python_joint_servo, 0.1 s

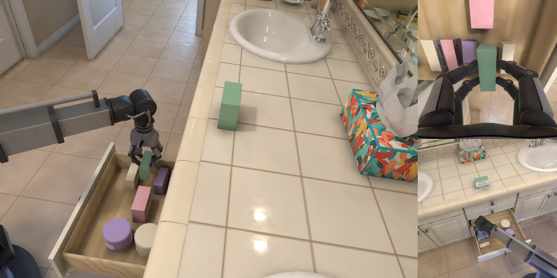R joints -82 115 115 0 -90 -147, 154 703 137, 0 0 -100, -66 -75 0, 27, tips 18 -22 146, 18 22 146, -18 22 146, -18 -21 146. Torso joints 493. Camera 822 367 930, -54 51 -67, 61 78 10
arm.servo_j([-1.424, 0.115, 0.115, -0.001, -1.567, -2.572])
arm.gripper.move(0.027)
arm.move_thumb(0.018, -0.022, 0.146)
arm.move_index(0.018, 0.022, 0.146)
arm.move_middle(-0.018, 0.022, 0.146)
arm.move_ring(-0.018, -0.021, 0.146)
torso.move(0.493)

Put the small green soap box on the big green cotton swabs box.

arm.gripper.move(0.012)
arm.move_thumb(0.018, -0.013, 0.143)
arm.move_index(0.018, 0.009, 0.142)
arm.move_middle(-0.018, 0.010, 0.142)
arm.move_ring(-0.018, -0.008, 0.142)
torso.move(0.520)
